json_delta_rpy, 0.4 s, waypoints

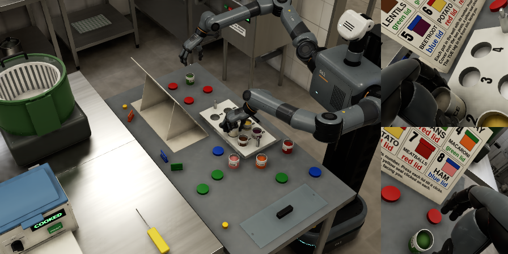R 497 -604 143, 0 0 -100, 100 0 0, 70, tips 17 3 124, 28 90 124, 6 90 125, -13 40 67. L 515 -141 59, 0 -1 -100, -88 47 -1, 38, tips 17 -20 123, 26 -74 125, 6 -73 124, -14 -43 56. Base. Camera 1240 1019 1349, -29 -67 -68, -90 43 -3

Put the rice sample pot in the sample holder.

{"right": {"position": {"x": -0.1, "y": 0.0, "z": 0.0}, "thumb": {"thumb_x": 0.1, "thumb_y": -0.3, "thumb_z": 0.0}, "index": {"index_x": 0.1, "index_y": 0.1, "index_z": 0.0}, "middle": {"middle_x": 0.0, "middle_y": 0.2, "middle_z": 0.0}, "ring": {"ring_x": 0.0, "ring_y": 0.0, "ring_z": 0.8}}, "left": {"position": {"x": 0.3, "y": -0.8, "z": -9.3}, "grip": 0.24, "thumb": {"thumb_x": 1.7, "thumb_y": -15.9, "thumb_z": -3.0}, "index": {"index_x": -1.0, "index_y": 7.8, "index_z": -2.1}, "middle": {"middle_x": 0.0, "middle_y": 6.7, "middle_z": -1.8}, "ring": {"ring_x": 0.2, "ring_y": 0.4, "ring_z": 0.0}}, "base": {"forward": -0.1, "left": 0.0, "turn_left": 0.0}}
